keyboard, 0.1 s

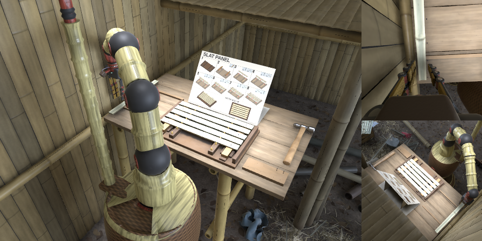R -352 843 1341, 0 100 -1, 84 0 -55, 37. Base. Camera 1713, -1 61 80, 100 2 0

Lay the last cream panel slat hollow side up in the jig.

> d7 f3 w11
